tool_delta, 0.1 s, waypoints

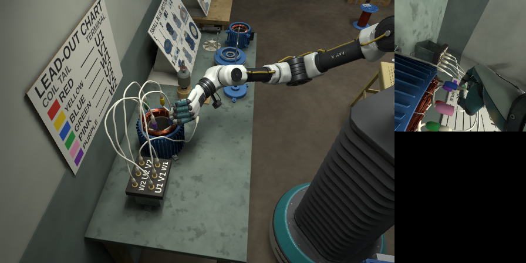R -97 714 661, -96 21 -19, 17 -10 -98, 0, tips 11 37 105, 19 56 108, 7 45 63, -11 43 55, -23 42 51. Base. Camera 911, 0 77 64, 100 0 0

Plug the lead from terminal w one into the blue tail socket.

R496500498500501498500t508520486i505479484m500500500r501500501l500500500 B500500500
